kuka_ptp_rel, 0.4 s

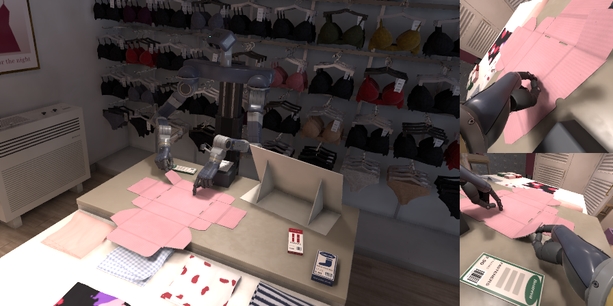R joints 79 38 -106 107 31 -42 43, 476 -118 15, 12 46 -88, 99 1 14, 0, tips 33 78 94, 31 109 122, 6 40 64, -10 38 59, -22 37 55. L joints 11 29 -28 86 11 -76 -2, 561 105 14, 0 7 -100, -94 35 3, 0, tips 33 -78 94, 29 -108 122, 6 -40 64, -10 -37 59, -22 -38 55. Torso joints 608. Base. Camera 1813 570 820, -88 -25 -41, -30 95 7

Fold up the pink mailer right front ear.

R: PTP_REL {A1 -12.11, A2 -3.41, A3 7.77, A4 1.41, A5 -9.41, A6 -10.15, A7 4.40}
R: SET_index({index_x -1.9, index_y 1.0, index_z -0.3})
L: GRIP(0.1)
L: SET_index({index_x 0.5, index_y -1.1, index_z -0.6})
